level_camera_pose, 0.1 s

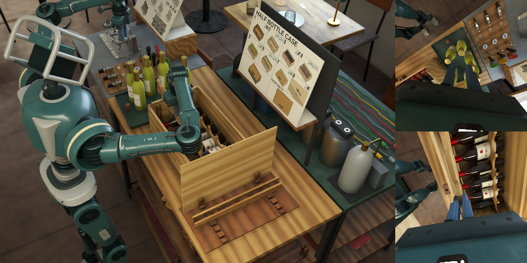R -84 1206 1284, -4 100 6, 89 0 46, 7. L -342 1096 1673, -1 100 0, 26 0 97, 24. Base. Camera 1483, 0 72 70, 100 0 0
R479801571496600506589500546007 L415774668499600500526500597024 B500500500

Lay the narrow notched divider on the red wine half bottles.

R478805571496600506587500549000
